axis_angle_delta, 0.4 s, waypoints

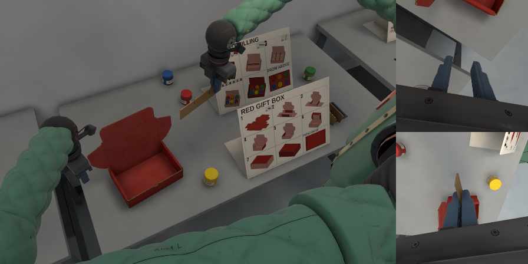R 611 -91 337, 0 0 -100, -99 13 0, 2. L 757 390 253, 0 0 -100, -99 13 0, 30. Base. Camera 227 562 1076, 34 -50 -80, -80 -60 4

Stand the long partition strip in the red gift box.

right position: 4.9 14.8 -5.3; rotation: 0.02 -0.01 -1.00 8.1; gripper: 0.0
left position: 0.0 0.0 -0.1; rotation: 0.97 -0.23 -0.01 0.1
